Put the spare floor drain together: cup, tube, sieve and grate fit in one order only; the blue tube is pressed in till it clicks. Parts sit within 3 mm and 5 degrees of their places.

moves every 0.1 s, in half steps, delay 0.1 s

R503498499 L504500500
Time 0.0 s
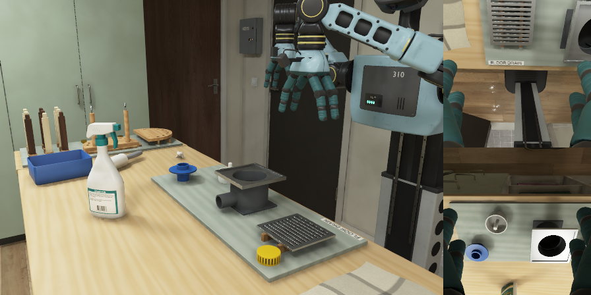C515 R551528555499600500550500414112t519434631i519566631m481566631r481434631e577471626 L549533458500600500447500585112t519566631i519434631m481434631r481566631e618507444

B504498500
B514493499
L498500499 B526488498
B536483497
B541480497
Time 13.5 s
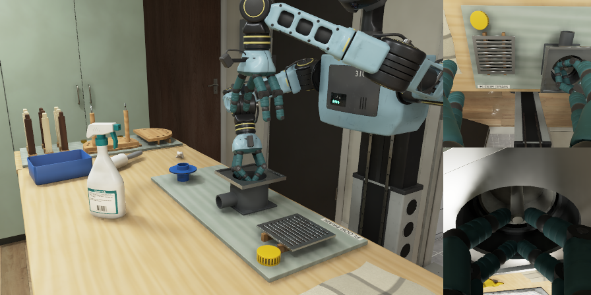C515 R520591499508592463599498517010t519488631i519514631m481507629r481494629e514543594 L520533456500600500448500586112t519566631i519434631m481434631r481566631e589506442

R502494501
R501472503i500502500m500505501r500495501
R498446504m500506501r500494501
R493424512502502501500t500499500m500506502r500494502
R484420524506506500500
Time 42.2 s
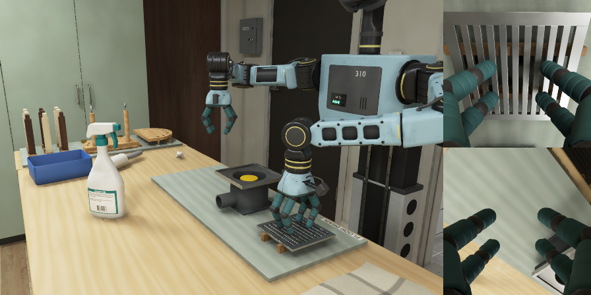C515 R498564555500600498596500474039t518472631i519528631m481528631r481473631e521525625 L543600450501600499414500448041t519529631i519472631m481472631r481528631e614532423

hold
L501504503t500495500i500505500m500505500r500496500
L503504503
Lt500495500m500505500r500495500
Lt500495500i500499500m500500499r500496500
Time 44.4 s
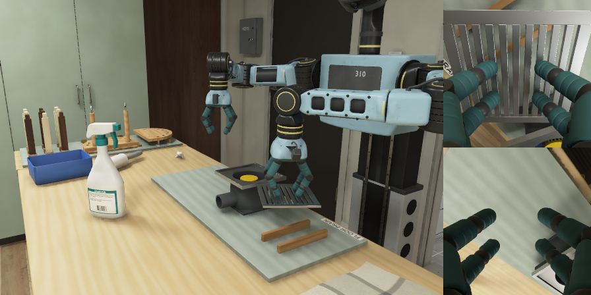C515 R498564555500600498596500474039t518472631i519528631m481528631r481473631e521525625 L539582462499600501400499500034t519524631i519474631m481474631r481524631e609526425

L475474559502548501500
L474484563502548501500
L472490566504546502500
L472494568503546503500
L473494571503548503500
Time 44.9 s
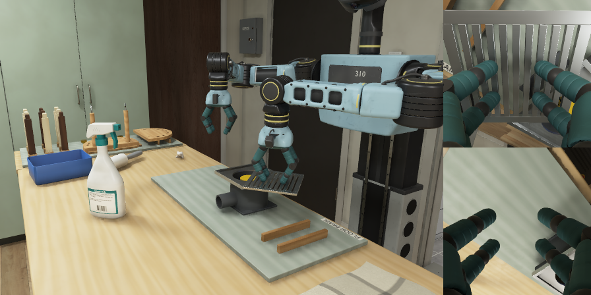C515 R498564555500600498596500474039t518472631i519528631m481528631r481473631e521525625 L533578474500600503406499535034t519524631i519474631m481474631r481524631e599524430

L471494570501548503500
L471496570501548503500
L471498570501548503500
L470500572504548502500
L471500570504546502500
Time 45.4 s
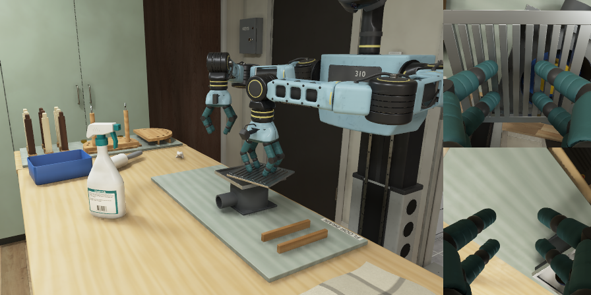C515 R498564555500600498596500474039t518472631i519528631m481528631r481473631e521525625 L526578489500600504425498566034t519524631i519474631m481474631r481524631e588524440

L471502566503544503500
L476500553501538503500
L486500540501528503500
L493498521501516503500
hold
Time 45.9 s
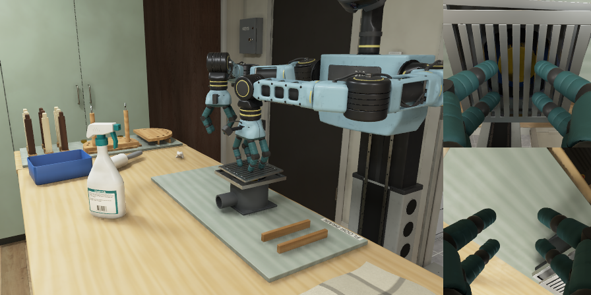C515 R497565555500600498596500474039t518472631i519528631m481528631r481473631e521525625 L521579501501600505446496584034t519524631i519474631m481474631r481524631e580525451

hold
hold
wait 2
L506500500500502500500
L506504500
L507508499
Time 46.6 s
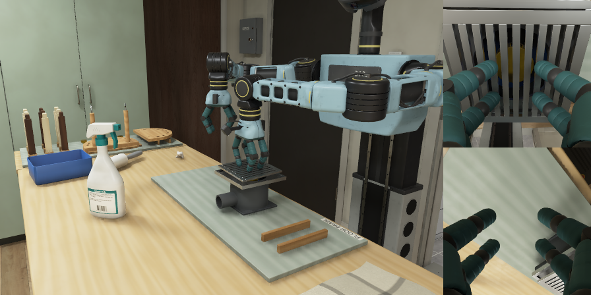C515 R498564555500600498596500474039t518472631i519528631m481528631r481473631e521525625 L520579502501600506448496585034t519524631i519474631m481474631r481524631e580525451

L505508498
L502506494
L500504494
L500504496495500502500
L503506499490500502500
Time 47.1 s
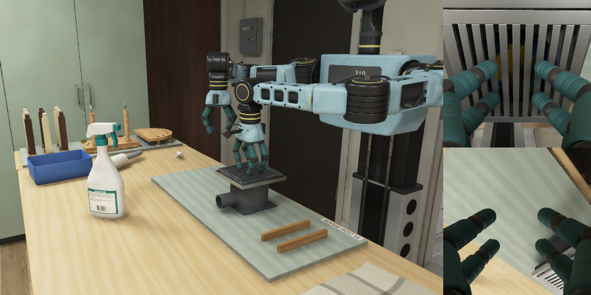C515 R498564555500600498596500474039t518472631i519528631m481528631r481473631e521525625 L520582501501600506449496586034t519524631i519474631m481474631r481524631e580526451

L504508502490500504500
L504508502492500503500
L504504502
hold
hold
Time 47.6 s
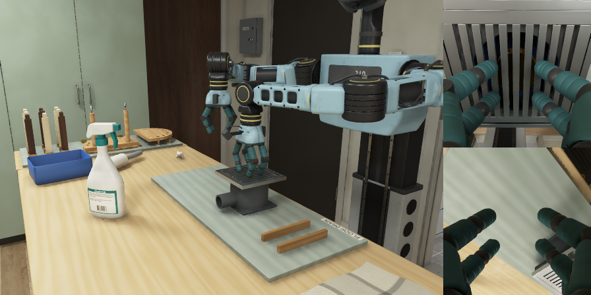C515 R498564555500600498596500474039t518472631i519528631m481528631r481473631e521525625 L520584501499600500448500586034t519524631i519474631m481474631r481524631e579526452

Lt500479492i500533486m500533486
Lt500485495i500525491m500526491r500477491
L504498500t500496499i500510498m500510498r500492498
Lt500504500i500498500m500498500r500504500
Lt500506500i500497500m500496500r500506500
L502494501t500506500i500496500r500506500
L502478501t500503500r500504500
L503460497m500499500r500501500
L520448478
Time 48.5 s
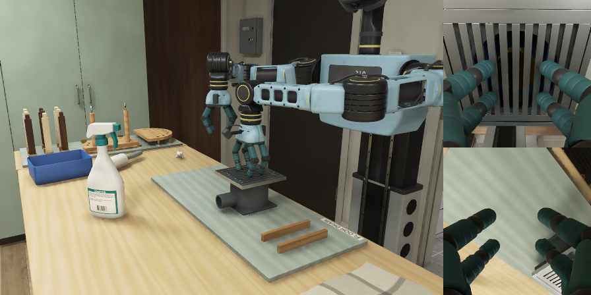C515 R498564555500600498596500474039t518472631i519528631m481528631r481473631e521525625 L520583501499600500449500586043t519530631i519471631m481471631r481530631e579525453

R503498499 L538444455
L552446437
L559450427
L561452426
L562454428
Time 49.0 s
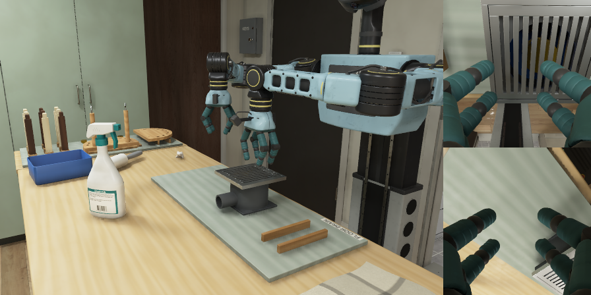C515 R498564555500600498596500474039t518472631i519528631m481528631r481473631e521525625 L527572493498600500449499586044t519530631i519470631m481470631r481530631e586521443

L558456433
L554458438
L544466447
L535474458
L523484475
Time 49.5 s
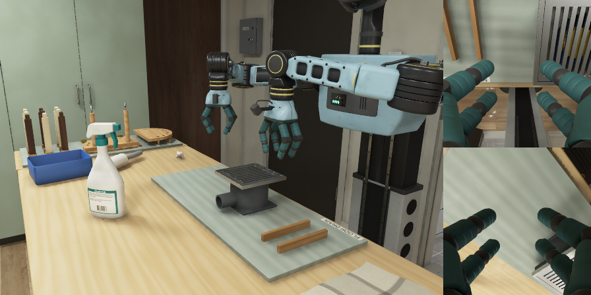C515 R498564555500600498596500474039t518472631i519528631m481528631r481473631e521525625 L538563480498600500449499586044t519530631i519470631m481470631r481530631e598517431

hold
hold
hold
L503500499
hold
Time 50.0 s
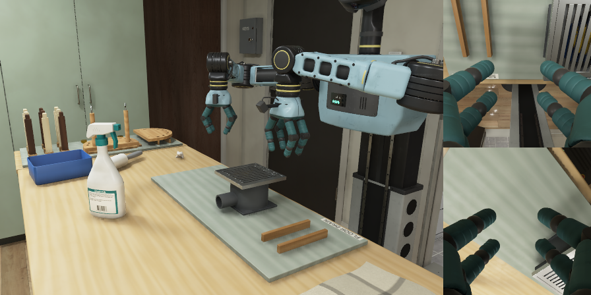C515 R498564555500600498596500474039t518472631i519528631m481528631r481473631e521525625 L541561476499600500449500586044t519530631i519470631m481470631r481530631e600517429

hold
hold
L503500499
hold
hold
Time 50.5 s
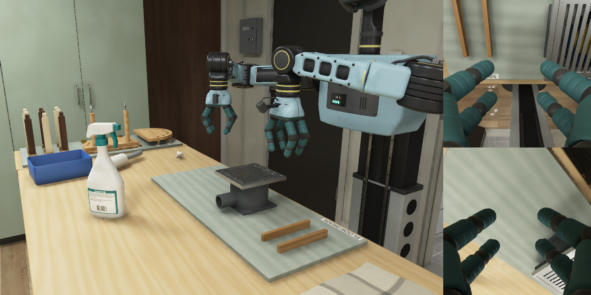C515 R498564555500600498596500474039t518472631i519528631m481528631r481473631e521525625 L541561476499600500449500586044t519530631i519470631m481470631r481530631e600517429

hold
hold
hold
hold
hold
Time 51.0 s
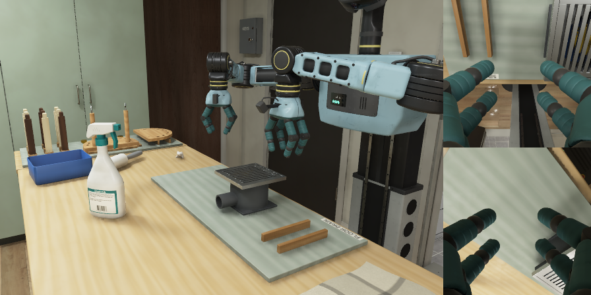C515 R498564555500600498596500474039t518472631i519528631m481528631r481473631e521525625 L541561476499600500449500586044t519530631i519470631m481470631r481530631e600517429

done
